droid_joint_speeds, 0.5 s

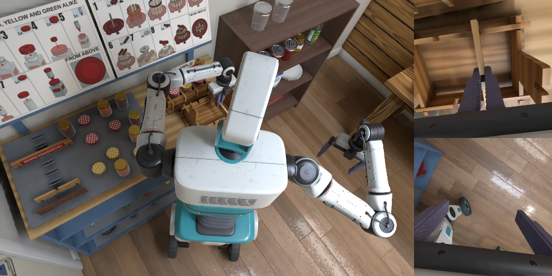R joints -61 56 83 132 -90 114 -140, 190 -484 1008, 0 0 -100, -50 -86 0, 128. L joints 88 7 -95 70 90 -84 98, 512 4 917, 0 0 -100, 57 -82 0, 8. Torso joints 399. Base. Camera -311 116 2054, 48 -5 -88, 4 -100 8

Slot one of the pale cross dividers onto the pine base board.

[0.00, 0.00, 0.00, 0.00, 0.00, 0.00, 0.00, 0.00, -0.04, 0.00, -0.01, -0.01, -0.03, 0.03, 0.00, 1.00, 0.000, 0.000, 0.000, 0.000]
